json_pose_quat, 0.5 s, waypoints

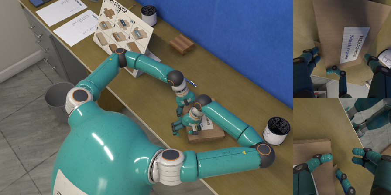R 345 -121 45, -24 23 -94, -69 65 33, 43, tips 0 -30 129, 12 30 131, -12 30 131. L 450 -113 60, 3 -45 -89, 69 -64 35, 112, tips 0 65 146, 12 -65 146, -12 -64 146. Base. Camera -272 -508 1302, 43 42 -80, 62 -78 -7
{"right": {"position": [0.345, -0.121, 0.045], "rotation": [0.066, 0.391, -0.905, -0.155], "gripper": 0.043, "thumb": [0.000, -0.030, 0.129], "index": [0.012, 0.030, 0.131], "middle": [-0.012, 0.030, 0.131]}, "left": {"position": [0.450, -0.113, 0.060], "rotation": [0.223, 0.902, 0.364, -0.071], "gripper": 0.112, "thumb": [0.000, 0.065, 0.146], "index": [0.012, -0.065, 0.146], "middle": [-0.012, -0.064, 0.146]}, "base": [0.000, 0.000, 0.000]}

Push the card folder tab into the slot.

{"right": {"position": [0.345, -0.121, 0.041], "rotation": [0.070, 0.392, -0.903, -0.160], "gripper": 0.046, "thumb": [0.000, -0.034, 0.131]}, "left": {"position": [0.453, -0.116, 0.057], "rotation": [0.229, 0.900, 0.363, -0.070], "gripper": 0.096, "index": [0.012, -0.054, 0.148], "middle": [-0.012, -0.064, 0.147]}}
